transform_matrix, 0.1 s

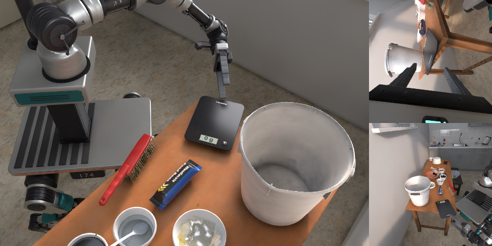R 566 9 31, -1 -96 -27, -1 27 -96, 92. Camera 349 -899 951, 5 63 -77, 100 -8 -1
matrix: -1.000 -0.007 -0.013 0.566 0.010 0.267 -0.964 0.009 0.010 -0.964 -0.267 0.031; gripper: 0.092

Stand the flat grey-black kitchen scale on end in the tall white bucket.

matrix: -1.000 0.002 -0.013 0.566 0.013 0.228 -0.973 0.003 0.002 -0.974 -0.228 0.026; gripper: 0.095
